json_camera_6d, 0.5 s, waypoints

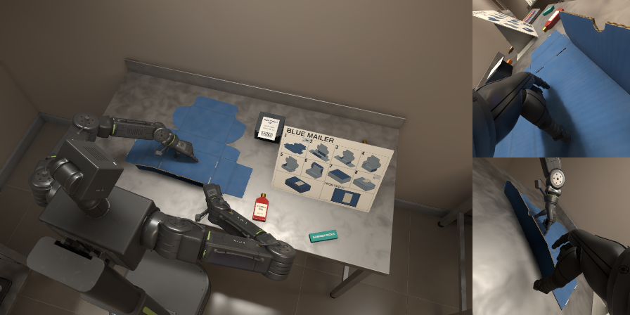R -108 153 1471, -5 27 96, -28 -93 25, 48, tips 13 -2 103, 13 81 104, 5 36 62, -8 33 56, -18 33 50. L -222 8 1651, 1 50 87, -98 -16 11, 63, tips 11 13 102, 13 -88 104, 5 -36 62, -9 -33 56, -18 -33 50. Base. Camera 1444, 0 -50 -87
{"right": {"position": [-0.108, 0.153, 1.471], "rotation": [-0.958, 0.261, -0.121, -0.284, -0.926, 0.250], "gripper": 0.048, "thumb": [0.013, -0.002, 0.103], "index": [0.013, 0.081, 0.104], "middle": [0.005, 0.036, 0.062], "ring": [-0.008, 0.033, 0.056], "little": [-0.018, 0.033, 0.050]}, "left": {"position": [-0.222, 0.008, 1.651], "rotation": [-0.192, 0.853, -0.485, -0.981, -0.159, 0.108], "gripper": 0.063, "thumb": [0.011, 0.013, 0.102], "index": [0.013, -0.088, 0.104], "middle": [0.005, -0.036, 0.062], "ring": [-0.009, -0.033, 0.056], "little": [-0.018, -0.033, 0.050]}, "base": [0.000, 0.000, 0.000]}

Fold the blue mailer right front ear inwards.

{"right": {"position": [-0.077, 0.198, 1.519], "rotation": [-0.948, 0.281, -0.149, -0.311, -0.918, 0.247], "gripper": 0.048, "thumb": [0.013, -0.002, 0.103], "index": [0.012, 0.080, 0.104], "middle": [0.005, 0.036, 0.062], "ring": [-0.008, 0.033, 0.056], "little": [-0.018, 0.033, 0.050]}, "left": {"position": [-0.225, 0.017, 1.662], "rotation": [-0.188, 0.850, -0.493, -0.982, -0.159, 0.101], "gripper": 0.049, "thumb": [0.017, 0.004, 0.104], "index": [0.015, -0.076, 0.108], "middle": [0.005, -0.036, 0.062], "ring": [-0.009, -0.034, 0.056], "little": [-0.018, -0.033, 0.051]}, "base": [0.000, 0.000, 0.000]}
